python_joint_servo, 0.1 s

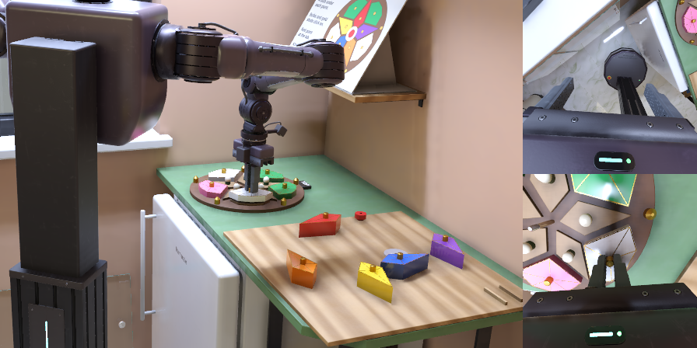R joints 82 49 -103 96 -72 -7 -10, 466 -239 54, -1 0 -100, -54 -84 1, 11. L joints -9 139 43 124 -76 53 154, 358 217 415, 0 0 -100, 0 -100 0, 110. Torso joints 843. Base. Camera -1447 -763 755, 92 24 -32, 27 -96 5
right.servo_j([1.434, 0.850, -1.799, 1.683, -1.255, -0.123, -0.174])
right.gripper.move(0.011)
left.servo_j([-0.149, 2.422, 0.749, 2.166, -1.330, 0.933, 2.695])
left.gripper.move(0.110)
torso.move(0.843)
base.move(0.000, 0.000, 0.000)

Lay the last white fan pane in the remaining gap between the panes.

right.servo_j([1.428, 0.846, -1.800, 1.682, -1.249, -0.128, -0.172])
right.gripper.move(0.000)
